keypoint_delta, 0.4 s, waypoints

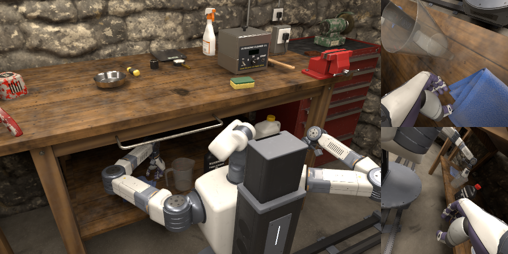R 454 856 1054, 1 100 1, -100 1 9, 30, tips 15 24 125, 21 70 126, 4 69 125, -13 70 121, -28 72 109. L -229 1005 1206, -54 84 5, -83 -52 -20, 32, tips 15 -23 124, 21 -71 125, 4 -70 125, -13 -71 122, -27 -73 110. Base. Camera 1477, -1 50 87, 100 2 0

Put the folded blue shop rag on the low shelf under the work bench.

R500500500496500501504500500t500500500i500501500r500500500l500500500 L452475520542535480562516493t500504500i500497500m500497500r500497500l500497500 B500500500
